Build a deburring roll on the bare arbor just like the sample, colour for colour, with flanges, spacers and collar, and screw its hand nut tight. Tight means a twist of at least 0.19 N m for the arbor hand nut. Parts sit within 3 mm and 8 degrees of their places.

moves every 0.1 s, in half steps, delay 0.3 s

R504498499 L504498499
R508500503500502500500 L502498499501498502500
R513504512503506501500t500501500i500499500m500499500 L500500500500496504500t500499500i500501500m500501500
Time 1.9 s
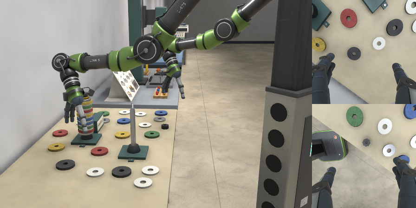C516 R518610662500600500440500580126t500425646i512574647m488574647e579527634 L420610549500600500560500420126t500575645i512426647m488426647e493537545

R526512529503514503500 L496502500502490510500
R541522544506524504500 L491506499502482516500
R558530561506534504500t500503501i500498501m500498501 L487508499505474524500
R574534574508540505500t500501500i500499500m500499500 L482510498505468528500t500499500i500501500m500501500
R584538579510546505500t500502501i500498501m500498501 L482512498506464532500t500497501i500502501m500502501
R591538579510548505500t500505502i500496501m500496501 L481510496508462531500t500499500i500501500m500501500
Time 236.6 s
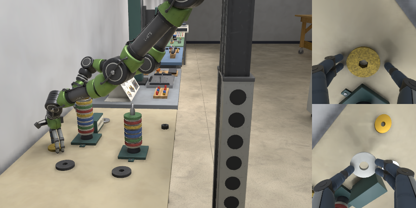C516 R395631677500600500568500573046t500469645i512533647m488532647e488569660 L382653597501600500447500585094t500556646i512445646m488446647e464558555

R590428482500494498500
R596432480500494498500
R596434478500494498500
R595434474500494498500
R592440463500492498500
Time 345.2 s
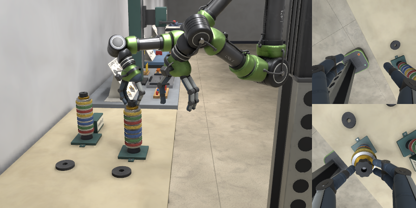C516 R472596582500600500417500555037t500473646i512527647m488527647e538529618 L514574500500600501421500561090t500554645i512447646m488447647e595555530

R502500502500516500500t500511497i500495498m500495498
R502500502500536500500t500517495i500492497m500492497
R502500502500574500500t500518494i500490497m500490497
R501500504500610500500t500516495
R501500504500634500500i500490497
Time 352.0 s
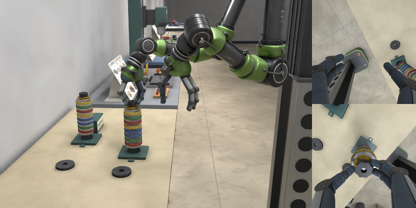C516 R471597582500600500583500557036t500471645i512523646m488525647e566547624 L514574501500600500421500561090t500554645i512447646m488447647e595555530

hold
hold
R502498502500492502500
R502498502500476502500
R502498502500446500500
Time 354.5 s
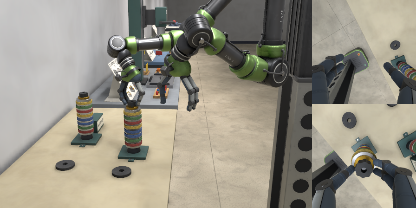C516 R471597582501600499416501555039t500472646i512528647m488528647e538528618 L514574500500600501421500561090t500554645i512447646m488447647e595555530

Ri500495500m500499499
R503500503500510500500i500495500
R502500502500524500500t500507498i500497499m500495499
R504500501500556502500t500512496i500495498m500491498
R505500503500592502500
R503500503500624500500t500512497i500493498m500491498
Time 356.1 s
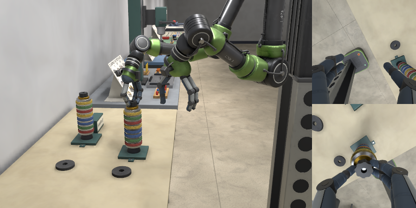C516 R471597582501600500562499579030t500474645i512521646m488522647e563546625 L514574500500600501421500561090t500554645i512447646m488447647e595555530

Rt500497500i500503500m500502500
Rt500497500i500504500m500504500
Rt500493500i500510500m500509500
Rt500495500i500509500
hold
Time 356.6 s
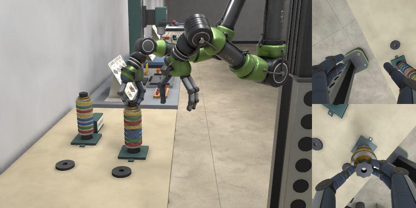C516 R471597582501600499583500556035t500472645i512523646m488524647e566547624 L514574501500600501421500561090t500554645i512447646m488447647e595555530

hold
Ri500501500
R502498502500492502500
R502498502500476502500
R503498503500446500500
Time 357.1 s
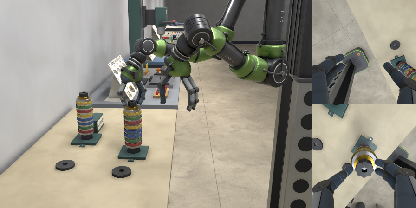C516 R471597582500600499583500556050t500466645i512533647m488533647e566547624 L514574500500600501421500561090t500554645i512447646m488447647e595555530

R503498503500408500500
R503498503500378500500
R500498502498360500500
R498496500496352501500
R500496498496350501500
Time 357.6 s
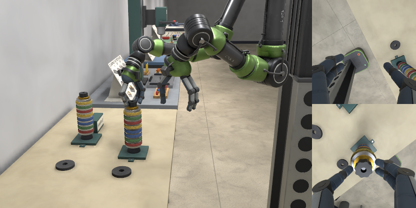C516 R472597582501600501560499580050t500466645i512533647m488533647e564546625 L514574500500600501421500561090t500554645i512447646m488447647e595555530

R502496498496348499500
R503496497498350498500
R504496499498366498500
R504494499498394498500
R504496501500430498500
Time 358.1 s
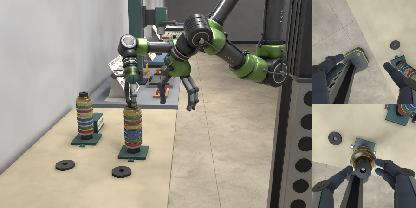C516 R471597582499600500463499593050t500466645i512533647m488533647e550539623 L514574501500600501421500561090t500554645i512447646m488447647e595555530

R504496501500462498500
hold
hold
hold
hold
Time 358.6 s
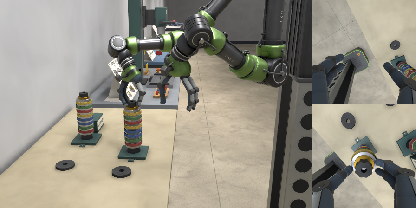C516 R471597582500600499417501556050t500466645i512533647m488533647e539529618 L514574500500600501421500561090t500554645i512447646m488447647e595555530

Rt500504500i500496500m500495500
Ri500495500
Rt500505500i500495500m500494500
Rt500505500i500495500m500494500
Rt500504500i500495500m500494500
Rt500504500i500495500m500494500
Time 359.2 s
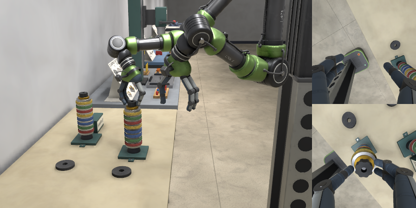C516 R471597582500600499416501555043t500469645i512530647m488529647e538528618 L514574500500600501421500561090t500554645i512447646m488447647e595555530

Rt500499500i500495500m500494500
Ri500495500m500499499
Rt500503499i500498499m500497498
Rt500511497i500495498m500493497
Rt500513497i500494498m500491498
hold
R502496502500504500500i500493498
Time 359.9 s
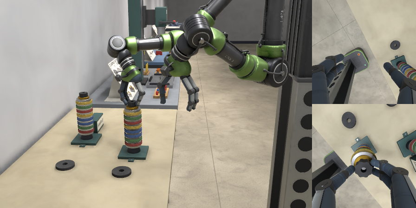C516 R471597582500600499416501555034t500472645i512523647m488523646e538528618 L514574501500600501421500561090t500554645i512447646m488447647e595555530

R502498502500516500500
R500498502500538500500i500492498m500490497
R500498502500574500500
R500498502500610500500t500511497
R502498502500634500500t500512497
R502498502500646500500t500514496i500491498m500490497
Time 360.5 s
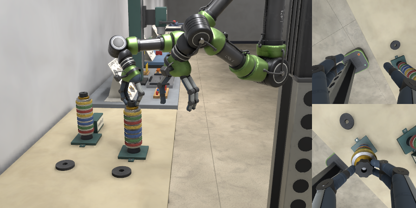C516 R471597582500600500423501564032t500474645i512523646m488523647e539529619 L514574500500600501421500561090t500554645i512447646m488447647e595555530

R502498502498648500500t500515495i500490497m500488497
R502498502498650502500
R502498502498650502500
R502498502498646502500
R502498502498620502500
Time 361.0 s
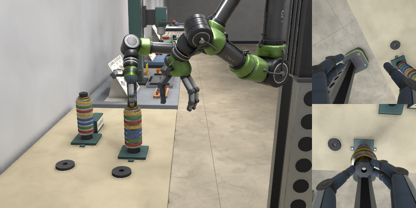C516 R471597582501600501505499600031t500474645i512522646m488522647e553541624 L514574500500600501421500561090t500554645i512447646m488447647e595555530

R502498502499588504500t500511497i500493498m500491497
R500498502499552504500t500504499i500498499m500497499
Rt500499500i500501500m500501500
Rt500498500i500502500m500502500
Rt500497500i500503500m500503500
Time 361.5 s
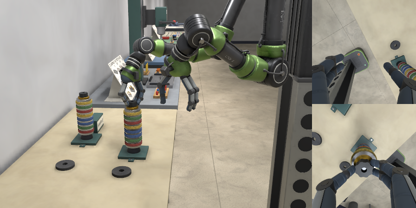C516 R471597582501600500579500562031t500474645i512523646m488522647e565547625 L514574500500600501421500561090t500554645i512447646m488447647e594555530

Rt500496500i500504500m500504500
Rt500492500i500508500m500510499
Rt500496500m500508499
Rm500505500
hold
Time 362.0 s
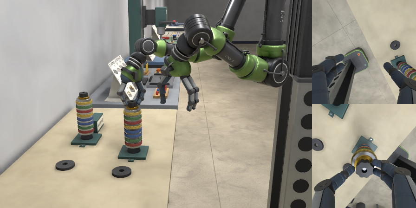C516 R471597582500600499583501556040t500470645i512527646m488527647e566547625 L514574501500600501421500561090t500554645i512447646m488447647e594555530

R504498501500498500500t500500501
R502498502500484500500
R502498502500462500500
R502498502500426500500
R502498502500392500500
R502498502500366500500
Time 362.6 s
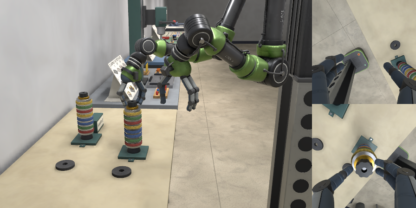C516 R471597582500600500582500558050t500466646i512533646m488533647e566547625 L514574500500600501421500561090t500554645i512447646m488447647e595555530

R500498500498354500500
R500498500496350501500
R500496500496350499500
R500496500496350499500
R502494500498354498500
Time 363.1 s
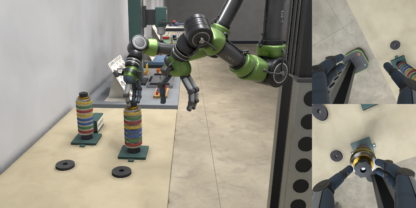C516 R472597582500600501524499597050t500466646i512533646m488533647e558544625 L514574501500600501421500561090t500554645i512447646m488447647e595555530

R504496499498380498500
R504496499500412498500
R504496501500448498500
R504496501
hold
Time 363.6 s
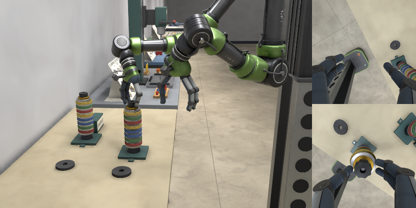C516 R471597582499600500431500572050t500466646i512533646m488533647e542532620 L514574500500600501421500561090t500554645i512447646m488447647e595555530

Rt500505500i500496500m500496500
Ri500495500m500495500
Rt500506500m500495500
Rt500506500i500495500m500495500
Rt500506500i500495500m500495500
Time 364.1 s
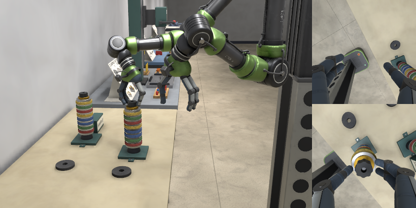C516 R471597582500600499416501555048t500467646i512532646m488533647e538528618 L514574500500600501421500561090t500554645i512447646m488447647e595555530

Rt500500499i500495500m500495500
Ri500495500m500495500
Ri500495500m500495500
R503498503500502500500t500504499i500499499m500498499
R502498502500516500500t500510498i500496499m500495499
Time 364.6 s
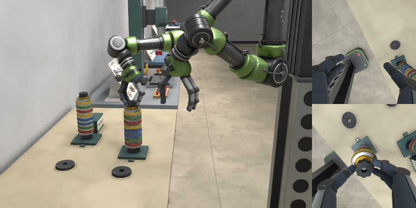C516 R472597582500600499416501555035t500473646i512525646m488525647e538528618 L514574500500600501421500561090t500554645i512447646m488447647e595555530

R504500501500538500500t500516496i500492498m500492497
R503500503500574500500t500517495i500490497m500489497
R503500503500610500500i500490497m500488496
R503498503500634500500t500514496i500491497m500489497
R503498503498646500500t500515495i500490497m500488496
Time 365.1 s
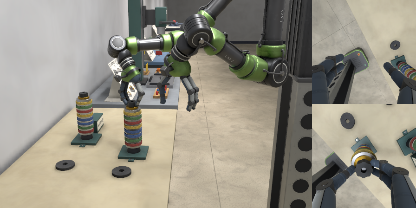C516 R471597582500600500421500561032t500473645i512522646m488523647e539529619 L514574500500600501421500561090t500554645i512447646m488447647e595555530

R503498503498650500500
R504498501498650500500
R504498501498650500500
R504498501498646502500
R502498502498620502500
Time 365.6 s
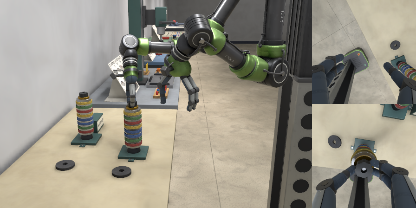C516 R471597582501600501495499600031t500474645i512522646m488523646e553541624 L514574500500600501421500561090t500554645i512447646m488447647e595555530

R502498500499588504500t500512497i500493498m500491498
R502498500499552504500t500504499i500498499m500497499
R502498500500526502500t500499500i500501500m500501500
Rt500498500i500502500m500502500
Rt500497500i500503500m500503500
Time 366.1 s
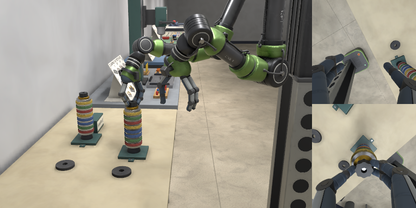C516 R471597582501600500576499565031t500474645i512522646m488523646e565547625 L514574500500600501421500561090t500554645i512447646m488447647e595555530

Rt500496500i500504500m500504500
Rt500494500i500508500m500507500
Rt500496500
hold
hold
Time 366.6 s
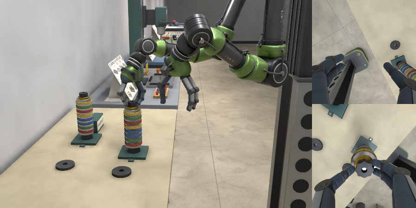C516 R471597582501600500583500556039t500470645i512526646m488527647e566547624 L514574501500600501421500561090t500554645i512447646m488447647e595555530

R502498502500498500500t500499501
R502498502500484500500
R502498502500462500500
R503498503500426500500
R503500503500392500500
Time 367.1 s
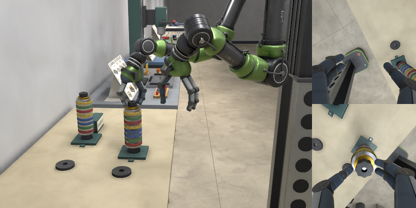C516 R471597582500600500582500557049t500466645i512532646m488532647e566547624 L514574500500600501421500561090t500554645i512447646m488447647e595555530

R501498504498366500500
R500496500496354501500
R500496500496350501500
R500496500496350501500
R500496500496350499500
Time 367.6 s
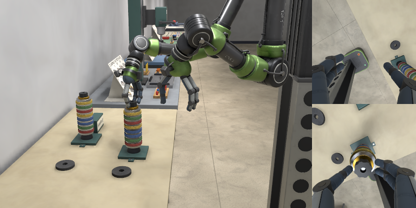C516 R472598582501600501534498594050t500466646i512532646m488533647e561545625 L514574501500600501421500561090t500554645i512447646m488447647e595555530

R502496500498354498500
R504496499498380498500
R506496499498412498500
R506496499500448498500
R504496501
